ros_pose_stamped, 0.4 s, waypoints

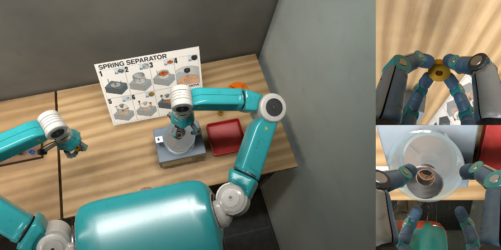R 363 -180 218, 0 0 -100, -71 -71 0, 68, tips 0 -41 124, 41 0 123, 0 41 123, -40 0 123. L 371 218 202, 0 0 -100, 37 93 0, 20, tips 0 17 122, 16 0 122, 0 -17 122, -18 0 122. Base. Camera -77 -110 1246, 39 -8 -92, -21 -98 -1
right_pose: {position: {x: 0.3630, y: -0.1798, z: 0.2183}, orientation: {x: 0.924, y: -0.383, z: -0.001, w: 0.002}}
right_gripper: {position: 0.0684}
right_thumb: {thumb_x: 0.0000, thumb_y: -0.0411, thumb_z: 0.1236}
right_index: {index_x: 0.0406, index_y: 0.0000, index_z: 0.1233}
right_middle: {middle_x: 0.0000, middle_y: 0.0408, middle_z: 0.1234}
right_ring: {ring_x: -0.0402, ring_y: 0.0000, ring_z: 0.1233}
left_pose: {position: {x: 0.3705, y: 0.2177, z: 0.2015}, orientation: {x: 0.190, y: 0.982, z: -0.001, w: 0.001}}
left_gripper: {position: 0.0202}
left_thumb: {thumb_x: 0.0000, thumb_y: 0.0168, thumb_z: 0.1224}
left_index: {index_x: 0.0156, index_y: 0.0000, index_z: 0.1221}
left_middle: {middle_x: 0.0000, middle_y: -0.0168, middle_z: 0.1220}
left_ring: {ring_x: -0.0182, ring_y: 0.0000, ring_z: 0.1224}
base: {forward: 0.0000, left: 0.0000, turn_left: 0.000}

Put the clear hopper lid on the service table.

right_pose: {position: {x: 0.3599, y: -0.1592, z: 0.2086}, orientation: {x: 0.924, y: -0.383, z: 0.002, w: -0.003}}
right_gripper: {position: 0.0687}
right_thumb: {thumb_x: 0.0000, thumb_y: -0.0412, thumb_z: 0.1235}
right_index: {index_x: 0.0411, index_y: 0.0000, index_z: 0.1232}
right_middle: {middle_x: 0.0000, middle_y: 0.0402, middle_z: 0.1234}
right_ring: {ring_x: -0.0411, ring_y: 0.0000, ring_z: 0.1232}
left_pose: {position: {x: 0.3741, y: 0.2620, z: 0.2014}, orientation: {x: 0.190, y: 0.982, z: 0.000, w: 0.000}}
left_gripper: {position: 0.0053}
left_thumb: {thumb_x: 0.0000, thumb_y: 0.0009, thumb_z: 0.1135}
left_index: {index_x: -0.0045, index_y: 0.0020, index_z: 0.1110}
left_middle: {middle_x: 0.0020, middle_y: 0.0053, middle_z: 0.1090}
left_ring: {ring_x: 0.0038, ring_y: 0.0020, ring_z: 0.1104}
base: {forward: 0.0001, left: 0.0000, turn_left: 0.000}
